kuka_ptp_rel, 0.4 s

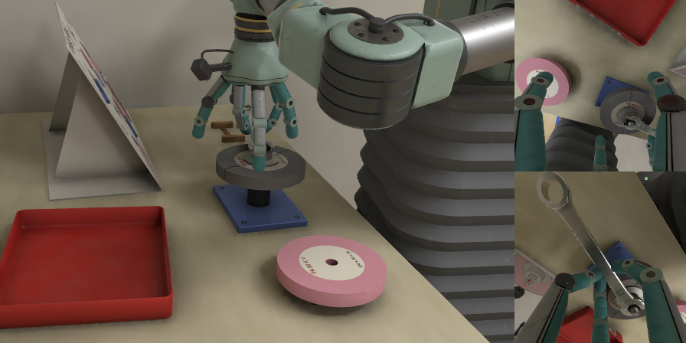R joints 81 29 -86 117 -134 114 114, 417 -94 118, -1 0 -100, -43 90 0, 10, tips 0 -5 145, 25 12 146, -4 3 145. L joints 79 29 -73 112 -142 131 4, 445 105 168, 0 0 -100, 87 -50 0, 142, tips 0 82 147, 71 -41 147, -71 -41 147. Torso joints 429. Base. Camera 590 954 493, -17 -90 -40, -99 16 6

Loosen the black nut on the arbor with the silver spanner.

R: PTP_REL {A1 1.55, A2 -1.09, A3 -1.67, A4 -3.83, A5 2.27, A6 -2.50, A7 -11.18}
R: GRIP(15.0)
L: PTP_REL {A1 0.00, A2 0.02, A3 0.02, A4 0.14, A5 -0.01, A6 0.04, A7 0.09}
